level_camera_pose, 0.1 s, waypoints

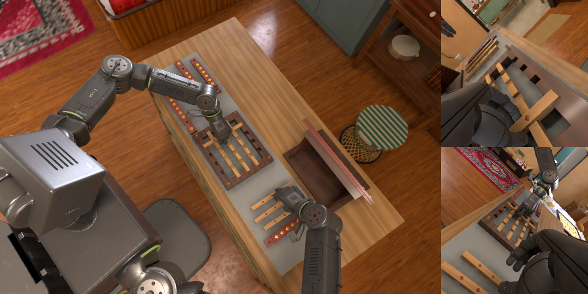R 190 890 153, 0 100 1, -53 -1 85, 22, tips 13 22 105, 19 56 106, 5 56 105, -8 34 56, -18 33 50. L -13 1004 425, -1 100 8, -54 -7 84, 11, tips 11 -26 105, 18 -50 104, 3 -49 103, -8 -34 55, -17 -33 50. Base. Camera 1041, -1 93 36, 100 1 0
R548723288500600501447499585022t500500500i500500500m500500500r500500500l500500500 L497751356499600508446493584011t500500500i500500500m500500500r500500500l500500500 B500500500

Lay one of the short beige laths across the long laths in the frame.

R547722288500600501447499585021m499500500 L497752357499600508446492584000t501496499i500501500m501501500r500500499
